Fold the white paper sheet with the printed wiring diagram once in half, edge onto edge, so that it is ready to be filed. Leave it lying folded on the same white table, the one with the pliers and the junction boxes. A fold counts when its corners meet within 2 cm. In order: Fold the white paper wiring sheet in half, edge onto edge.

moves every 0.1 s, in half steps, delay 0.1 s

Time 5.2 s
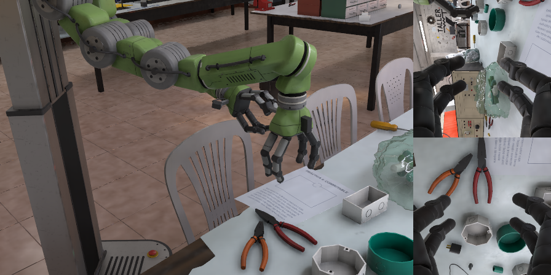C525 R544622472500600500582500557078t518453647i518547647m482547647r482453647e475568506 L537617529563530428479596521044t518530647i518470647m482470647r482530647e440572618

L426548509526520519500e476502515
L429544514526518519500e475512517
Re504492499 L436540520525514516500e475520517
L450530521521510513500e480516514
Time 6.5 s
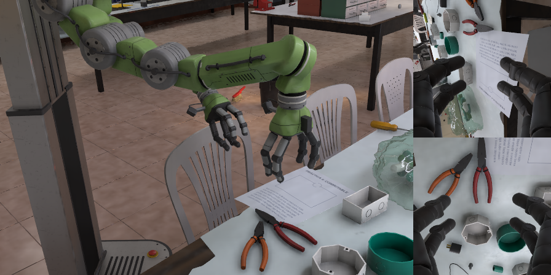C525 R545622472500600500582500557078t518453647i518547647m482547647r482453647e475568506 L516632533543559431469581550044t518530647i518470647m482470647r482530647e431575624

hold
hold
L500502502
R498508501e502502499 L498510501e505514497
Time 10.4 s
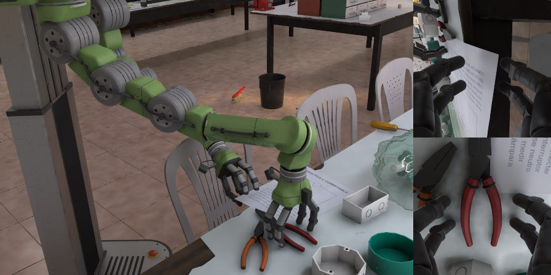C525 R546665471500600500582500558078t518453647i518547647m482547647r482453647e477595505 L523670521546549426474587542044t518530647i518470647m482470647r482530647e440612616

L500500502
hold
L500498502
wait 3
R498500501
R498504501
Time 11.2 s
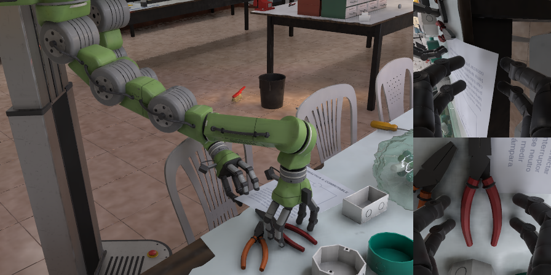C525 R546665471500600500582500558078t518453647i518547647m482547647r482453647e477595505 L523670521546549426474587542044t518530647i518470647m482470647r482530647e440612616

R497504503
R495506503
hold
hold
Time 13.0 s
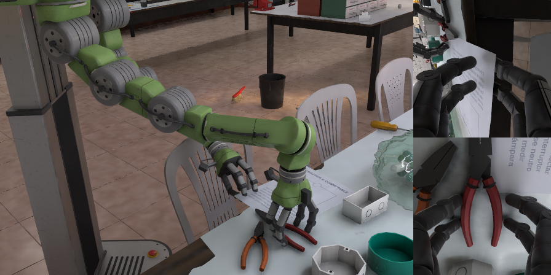C525 R546665470500600500582500558052t518469647i518537646m482537646r482462646e477596505 L523668521546549426474587542012t518513647i518486647m482485647r482512647e440612616

Rt500499500i500495500m500495500r500505500 Lt500495500i500505500m500505500r500494500
Ri500495500m500495500r500505500 L498496501t500495500i500505500m500505500r500494499
Ri500495500m500495500r500505500 L500496502t500495500i500505500m500505500r500494499
R495504503i500495500m500500501r500501500 L500494502t500495500i500506500m500506500r500494499
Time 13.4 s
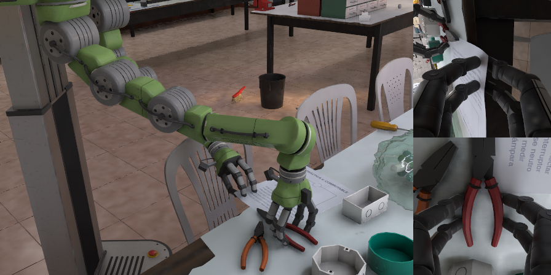C525 R546665471500600500582500558047t518470647i518533647m482534646r482466646e477596505 L523668521546549426474587542000t518507647i518491647m482490647r482506647e440612616

Ri500495500m500501500r500499500 Lt500494499i500507499m500507499
Rt500501500i500499500m500498500r500502500 Lt500494499i500508499m500508499
Rt500508498i500490498m500489498r500511498 Lt500493497i500509496m500510496r500490495
Rt500514497i500481495m500480496r500520496 Lt500486493i500519491m500519491r500480490
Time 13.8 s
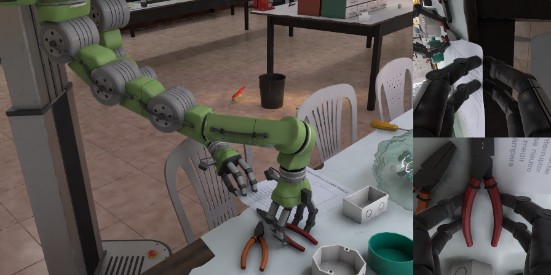C525 R546665471500600500582500558045t518469647i518530647m482534647r482465646e477596505 L523668521546549426474587542000t518506648i518491649m482491649r482507649e439611616

Rt500517495i500476492m500475493r500525493 Lt500480489i500527485m500527485r500471484
R495504503 Lt500479489i500529484m500528484r500469483
Ri500477493
Lr500470483
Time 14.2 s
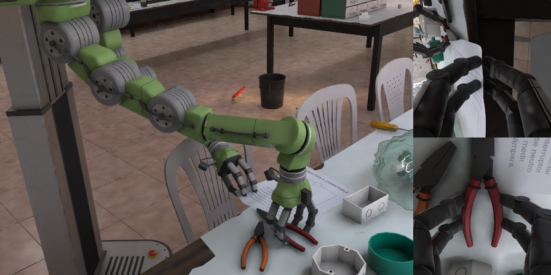C525 R546665471500600500582500558040t518473646i518529646m482532646r482468646e477596505 L523668521546549426474587542000t518506648i518492648m482492648r482507649e439612616

hold
R495498503r500524494
R495488503
R494474501
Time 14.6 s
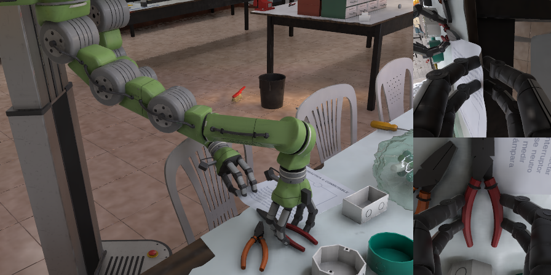C525 R546665471500600500582500558040t518473646i518529646m482532646r482468646e477596505 L523668521546549426474587542000t518506648i518492648m482492648r482506649e439612616

R487458495
R480458489
R475470484
R475482484500498500500
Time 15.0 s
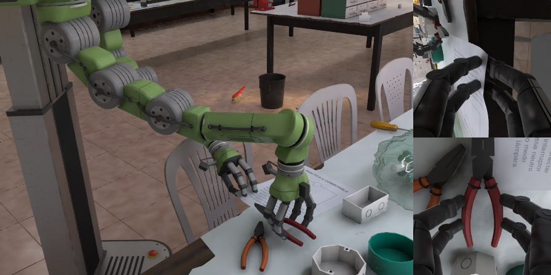C525 R544660469500600500582500558040t518473646i518529646m482532646r482468646e475597505 L523668521546549426474587542000t518506648i518492648m482492648r482506649e439612616

R479490487
R484494490
hold
hold
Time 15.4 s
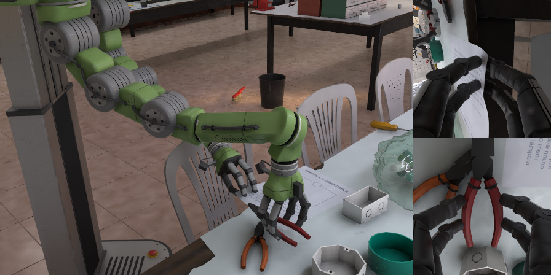C525 R540658466500600500581500559040t518473646i518529646m482532646r482468646e472598504 L523668521546549426474587542000t518506648i518492648m482492648r482506649e439612616

hold
L500486502493494504500
L501476502486490509500
L503468503478488515500
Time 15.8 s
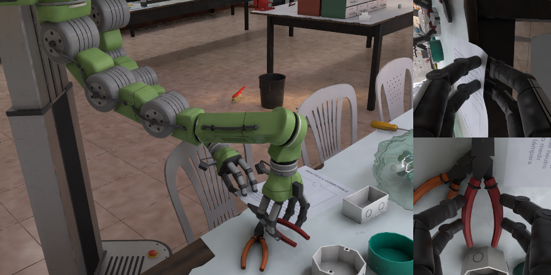C525 R540658466500600500581500559040t518473646i518529646m482532646r482468646e472598504 L523667521546549426472587540000t518506648i518492648m482492648r482506649e439611616

L505464503473486518500
L507464504470484522500
L507468504470484524500
L509472504470486524500
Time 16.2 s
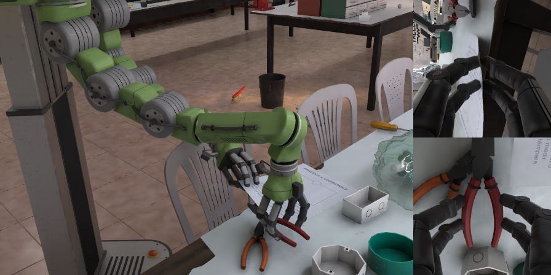C525 R540658466500600500581500559040t518473646i518529646m482532646r482468646e472598504 L525661521548542423460589524000t518506648i518492648m482492648r482506649e438611618

L509476504472488524500
L507478504471488526500
L509478504471490528500
L509482506471490528500
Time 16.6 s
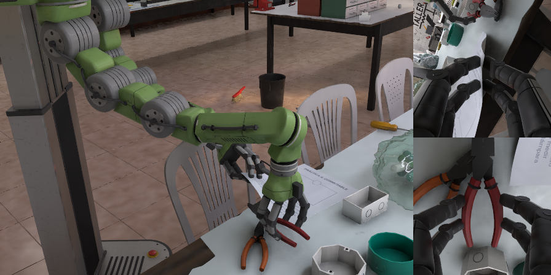C525 R540658466500600500581500559040t518473646i518529646m482532646r482468646e472598504 L527655522549534420442581499000t518506648i518492648m482492648r482506649e438613619

L509482504473492528500
L509486506475492529500
R497494503 L510484509475492529500
L510484509473492528500
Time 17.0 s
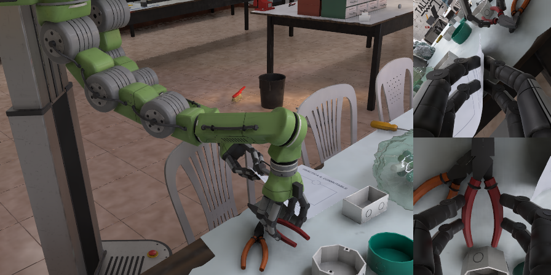C525 R540658466500600500581500559040t518473646i518529646m482532646r482468646e472598504 L530652522548528417427566480000t518506648i518492648m482492648r482506649e440613619

L511484507473494528500
L513486507474494531500
L512488509476494531500
R498496501 L514488510476494531500e517490496
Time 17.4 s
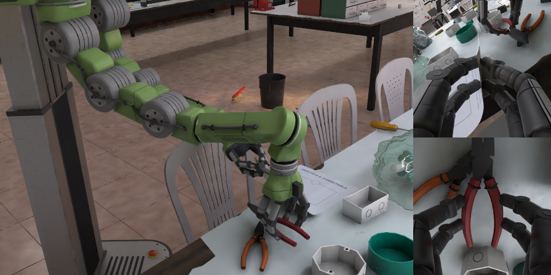C525 R540658466500600500581500559040t518473646i518529646m482532646r482468646e472598504 L532649523547522414417544466000t518506648i518492648m482492648r482506649e441614619

L512490509476494531500e517490496
R504496507 L514488510478494532500
R511500513 L514492511480496534500
R518502519 L516492512480496534500
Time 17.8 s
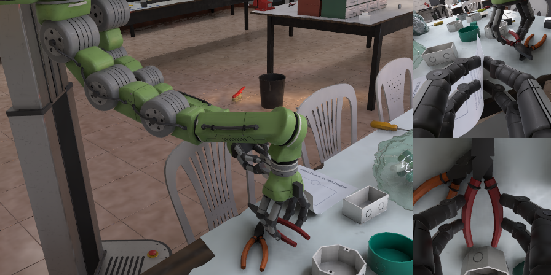C525 R540658466500600501581500559040t518473646i518529646m482532646r482468646e473597504 L535647524546519413411518457000t518506648i518492648m482492648r482506649e444612619

R520504521 L516496512480496534500
R518510521 L516498512481496535500
R512518517 L516498510483496537500e524492495
R506522510e508500502 L518500512483496537500i500527485e523500497
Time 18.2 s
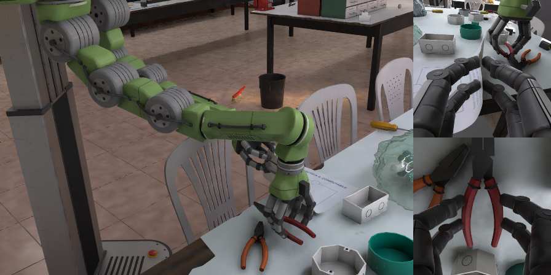C525 R544660470499600500581500559040t518473646i518529646m482532646r482468646e476595505 L539647526544518412412489454000t518506649i518493648m482492648r482506649e448610618

R501520504e504494499 L518500512483498537500e523502497
R498512501e502492499 L518498512483498535500e525500498
R497508503e502496499 L520500513485496536500
Re502500499 L520502513485496538500
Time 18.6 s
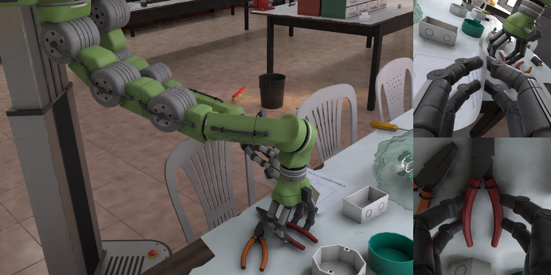C525 R546665471500600500581500559040t518473646i518529646m482532646r482468646e477595505 L543647528541518410419461455000t518507649i518495646m482492648r482506649e452610618

L521502513485496538500
L521502515485496538500
L521502515487494536500
L521504517487492536500
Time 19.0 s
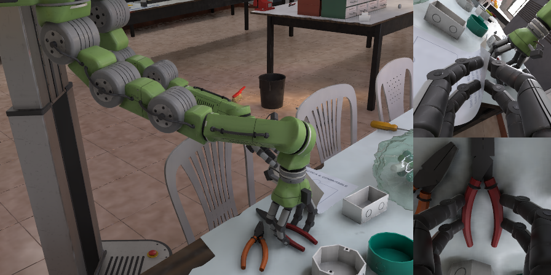C525 R546665471500600500581500559040t518473646i518529646m482532646r482468646e477596505 L547648530539519410432440458000t518507649i518495646m482492648r482506649e458607617

L521506517487492536500
L520508519489492538500
L522510522489490538500
L524512522489488536500
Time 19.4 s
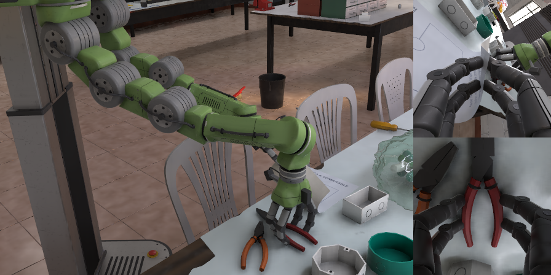C525 R546665471500600500581500559040t518473646i518529646m482532646r482468646e477596505 L552650534538521410455419463000t518507649i518495646m482492648r482506649e463604617

L522514522489488536500
L523512524491488537500
L525512524491486537500
L525512524490486533500
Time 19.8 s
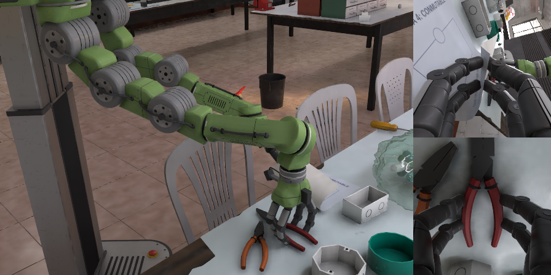C525 R546665471500600500581500559040t518473646i518529646m482532646r482468646e477596505 L557652537539523411478408466000t518507649i518495646m482492648r482506649e468603618

L521512524491484529500
L517508523493486521500
L514504520496486516500
L507502512498492510500
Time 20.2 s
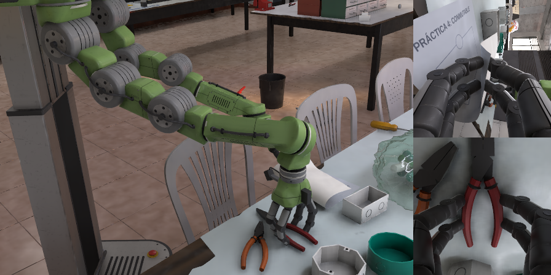C525 R546665471500600500581500559040t518473646i518529646m482532646r482468646e476596505 L563655542543527414504404472000t518507649i518495646m482492648r482506649e470603619

hold
hold
hold
hold
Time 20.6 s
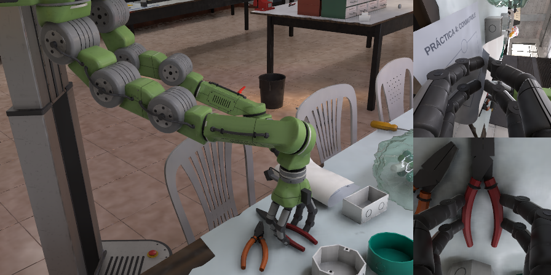C525 R546665471500600500581500559040t518473646i518529646m482532646r482468646e477596505 L564656544545528415509404473000t518507649i518495646m482492648r482506649e471602619

hold
hold
hold
hold
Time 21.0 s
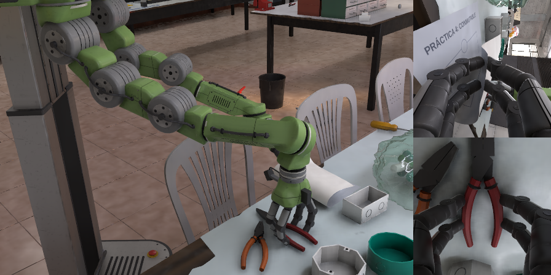C525 R546665471500600500581500559040t518473646i518529646m482532646r482468646e477596505 L564656544545528415509404473000t518507649i518495646m482492648r482506649e470602619

hold
hold
hold
hold
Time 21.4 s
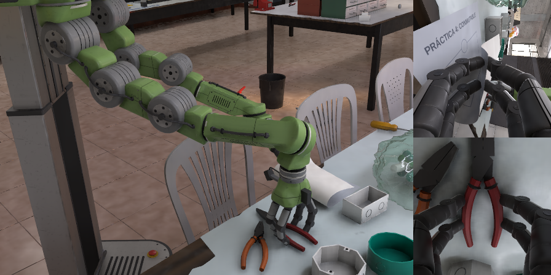C525 R546665471500600500581500559040t518473646i518529646m482532646r482468646e477596505 L564656544545528415509404473000t518507649i518495646m482492648r482506649e470602619

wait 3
R496498501t500509497i500485496m500484496r500516496 L496498507500496500500e491512502
Rt500502500i500496500m500496500r500504500 L497498512498492500500e483518504
Rt500499500i500501500m500501500r500499500 L498500516498488501500e478522505
Rt500499500i500501500m500501500r500499500 L502498517496484501500e476520505
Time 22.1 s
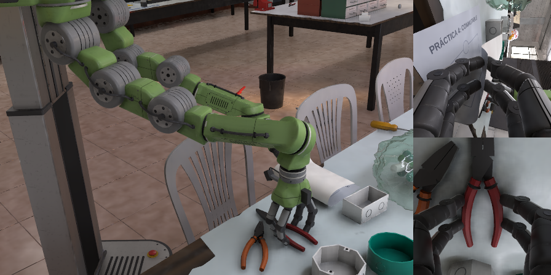C525 R546665471500600500581500559042t519472646i518529646m482533646r482467646e476596505 L564656545548527417510404474000t518507649i518495646m482492648r482506649e468604619

Rt500498500i500502500m500502500r500498500 L500502518498484501500e474522506
R497498503t500498500i500502500m500502500r500498500 L500500518496484499500
Rt500491500i500507500m500507500r500493500 L500500516498486500500
R497494503t500489500i500513500m500512500r500488500 L501500515498488500500e485514503
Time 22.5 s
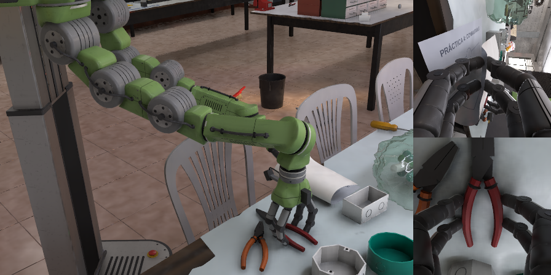C525 R546665471500600500581500559046t519469647i518532646m482535646r482465646e477596505 L565657549556526422513404477000t518507649i518495646m482492648r482506649e463609621

R497476503t500490500i500510500m500513500r500487500 L499500512498492501500e489514504
R498456501m500506500r500494500 L500500510498494501500e491516502
R498442501m500499500r500501500 L499496506498496500500
R495446503m500496500r500505500
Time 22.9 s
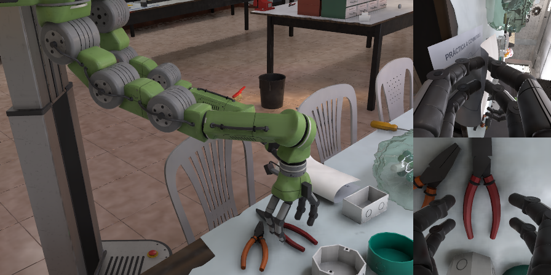C525 R546660471500600500581500559068t519458647i518542646m482546646r482453646e476595505 L565657551560526425515403479000t518507649i518495646m482492648r482506649e460611622

R497464503
hold
R498498501
L500498502
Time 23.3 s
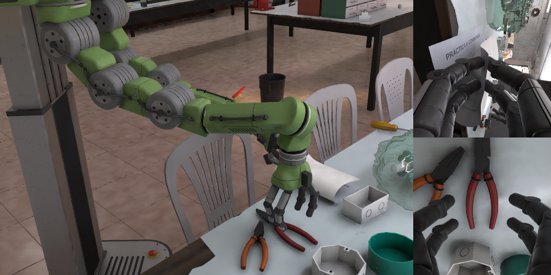C525 R545654471500600500581500559068t519458647i518542646m482543646r482458646e476593505 L565657551561526425515403479000t518507649i518495646m482492648r482506649e459612622

hold
R499494506t500503500i500497500m500497500r500503500
R514478526499500494500t500505500i500495500m500495500r500505500
R532460547497498487500m500495500r500505500 L497498503502498500500
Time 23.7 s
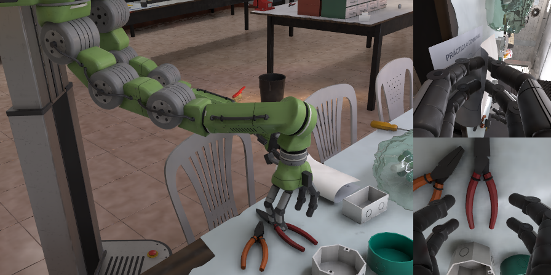C525 R546654471500600500581500559066t519459647i518541646m482541646r482459646e476593505 L565657551561526425515403479000t518507649i518495646m482492648r482506649e459612622

R542450557495496485500t500505500i500495500m500495500r500505500
R543450560495494485500t500505500i500495500m500495500r500505500
R547458563497494485500t500505500i500495500m500495500r500505500 L497500503501498502500
R548468565497496485500t500505500i500495500m500495500r500505500 L497500503
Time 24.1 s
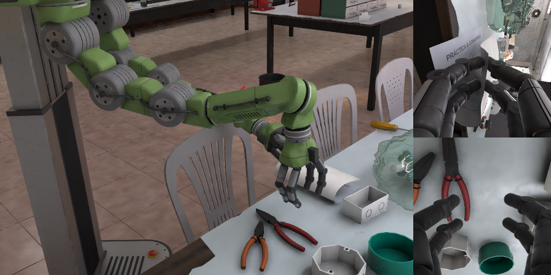C525 R555645482511599498579493561054t519466647i518535646m482536646r482465646e477594511 L565657551561526426516404479000t518507649i518495646m482492648r482506649e459612622

R550478565496496483500t500505500i500495500m500495500r500505500e510496519 L497500503e498508500
R552484568496496483500t500505500i500495500m500495500r500505500e511502533 L497498503500498500500e496510501
R551492570496496483500t500505500i500495500m500495500r500505500e512504534 L497498503502498500500e498504500
R553496570496494483500t500505500i500495500m500495500r500505500e516506535 L497498503502498500500e502498499
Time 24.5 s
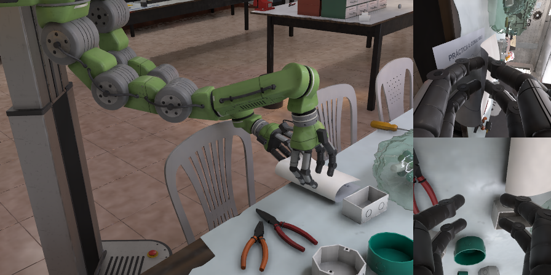C525 R565641494520598496576487563044t519471647i518530647m482531647r482470646e479594518 L565657551562528427517404478000t518507649i518495646m482492648r482506649e458612622

R552504568497494485500t500505500i500495500m500495500r500505500e507502520 L499498504502498500500e502498499
R549514563497496485500t500505500i500495500m500495500r500505500
R536538548498498489500t500505500i500495500m500495500r500505500 L498498501500498502500
R520562529498498493500t500505500i500495500m500495500r500505500 L497498503500498502500
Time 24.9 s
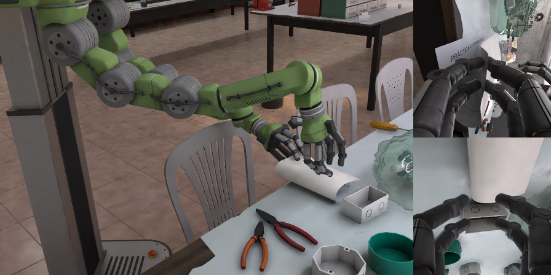C525 R577643509531595495572480566030t519478647i518524646m482525646r482476646e482595525 L565658552563529428518404477000t518507649i518495646m482492648r482506649e457612622

R507566514t500505500i500495500m500495500r500505500
R499556504t500505500i500495500m500495500r500505500
R494544499500500498500t500505500i500495500m500495500r500505500
R491540494t500505500i500495500m500495500r500505500
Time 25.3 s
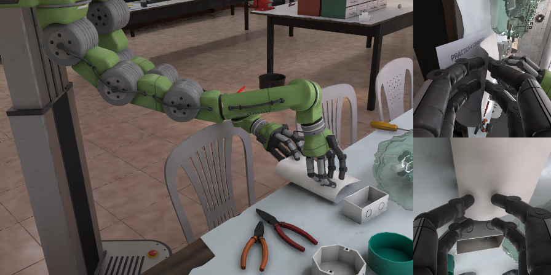C525 R579655511533594494571479567019t519484647i518519647m482519647r482482646e482598527 L565658552563529428519404477000t518507649i518495646m482492648r482506649e457612622

R489534493t500505500i500495500m500495500r500505500
R486526490t500505500i500495500m500495500r500505500
R485518492t500505500i500495500m500495500r500505500
R487512493t500505500i500495500m500495500r500505500
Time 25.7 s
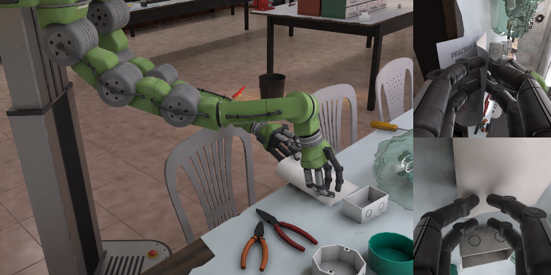C525 R578662509533594494571479567007t519490646i518513647m482513647r482487647e481601526 L565658552563529428519404477000t518507649i518495646m482492648r482506649e457612622

R491510496t500505500i500495500m500495500r500505500
R495508497t500504500i500495500m500495500r500505500
Rt500504500i500495500m500495500r500505500
Rt500504500i500494499m500495500r500505500
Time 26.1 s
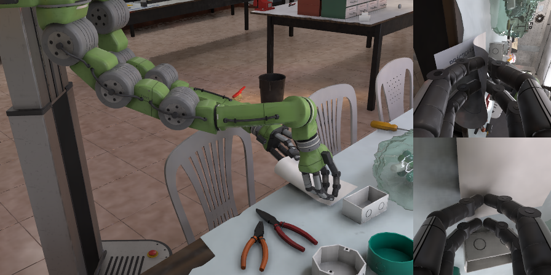C525 R576664508533594495571479567000t519496646i518509647m482508647r482493647e479603526 L565658552563529428519404477000t518507649i518495646m482492648r482506649e457612622

R498494501i500493499m500494500r500506500
R497484503i500492499m500493499r500507499
R491476512i500491499r500506499
R484474525t500508496i500487494m500488494r500512494
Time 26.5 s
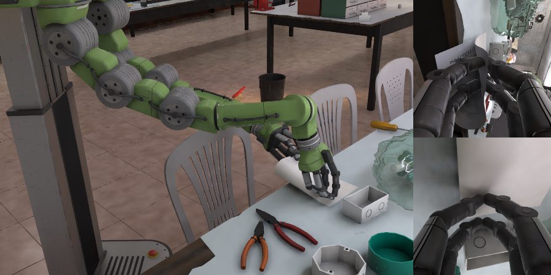C525 R576662508533594494571479567000t519496648i518508649m482507649r482494649e479603526 L565658552563530428519404477000t518507649i518495646m482492648r482506649e457612622

R474478539t500515493i500479489m500479489r500521489
R468482546t500520489i500472483m500472484r500528483
R467498542i500473484m500473484r500527484
R474514533
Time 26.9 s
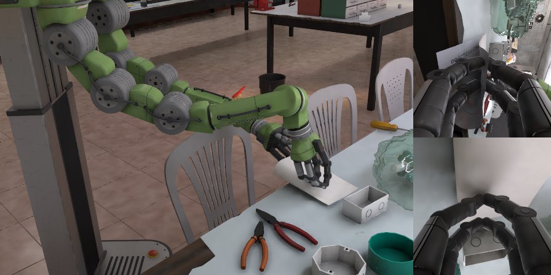C525 R571658516534594494571478567000t519497647i518507648m482505648r482495648e475607529 L565658552563529428519404477000t518507649i518495646m482492648r482506649e457612622

R480522516
R485520501
R491518496
R493516496
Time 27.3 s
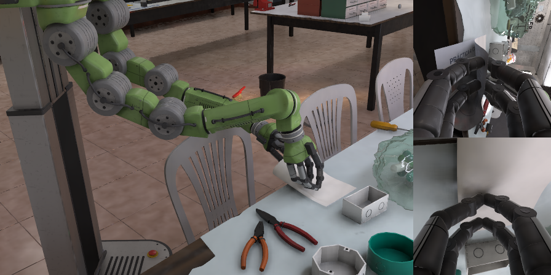C525 R568663518533594494571479567000t519497647i518507648m482505648r482495648e471612531 L565658552563529428519404477000t518507649i518495646m482492648r482506649e457612622

R496510499
hold
hold
hold
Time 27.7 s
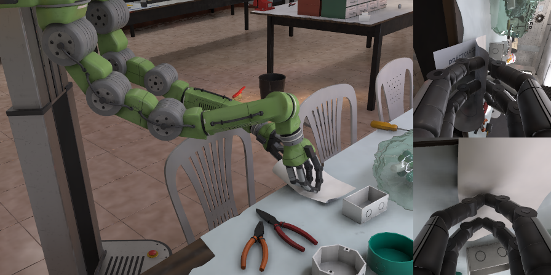C525 R568664518533594495571479567000t518498647i518508649m482505648r482495648e470613531 L565658552563529428519404477000t518507649i518495646m482492648r482506649e457612622

hold
hold
R498504500 L500500500
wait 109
Lt501479489i500523488m500526485r500472484
Lt501489492i500512493m500515491r500484490
Lt501502496i500497498m500500496r500501496
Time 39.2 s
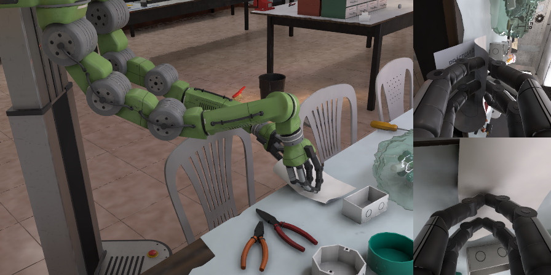C525 R568664518533594495571479567000t519498647i518508649m482505648r482495648e470612531 L565658552563529428519404477000t518508649i518495646m482492648r482506649e458612622

Lt501508498i500489501m500493499r500510498
Lt501508499i500488502m500491500r500511499
Li500489502
Li500496500m500496500r500504500
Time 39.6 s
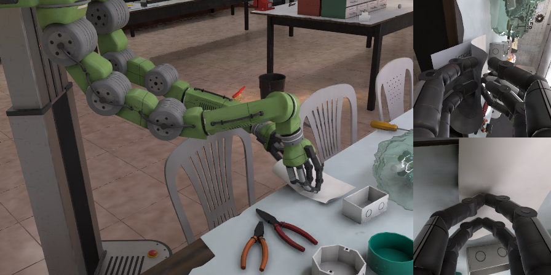C525 R568664518533594495571479567000t519498647i518508649m482505648r482495648e470612531 L565658552563529428519404477013t519515647i518486646m482486647r482514646e458612622

Lt499500500
Lt500499500i500501500
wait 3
L495498505502500500500
L489500514505500503500
L480500524507500506500e481492512
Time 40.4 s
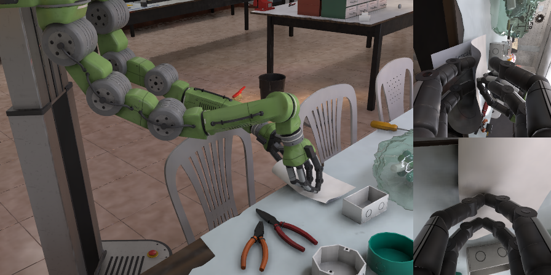C525 R568664518533594495571479567000t519498647i518508649m482505648r482495648e470612531 L565658552563530428519405477016t519516647i518484647m482484646r482517646e457612622

L473500535508500508500e472496516
Re500504500 L468496540510500509500e467488519
L467490542512500509500e467488519
R498502501e502506500 L468486538510500509500e467490517
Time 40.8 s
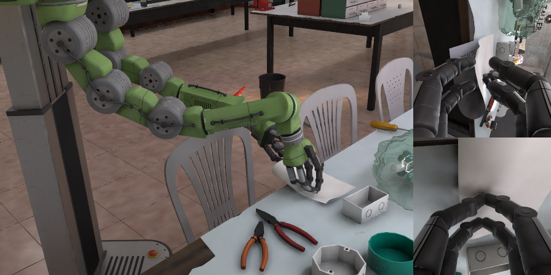C525 R568664518533594495571479567000t519498647i518508649m482505648r482495648e470612531 L560658559562537431524407471016t519516647i518484647m482484646r482517646e452610625

R498494500 L476480531506500508500
R491480502 L480484524505500505500
R478464505 L486484517503500503500
R466458514 L487490511503500503500
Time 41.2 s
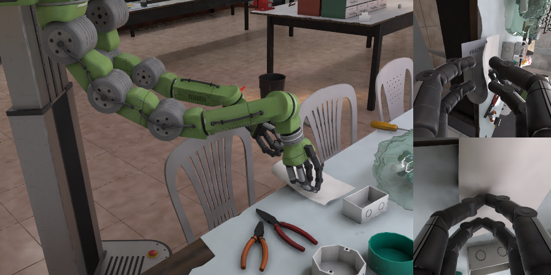C525 R567663518533594495571479567000t518498647i518508648m482505648r482495648e470613531 L555655565560544433529410466016t519516647i518484647m482483646r482517646e446607628

R464466529 L492492506
R471482536
R477506536
R482524524t500497500i500497498m500499499r500500499
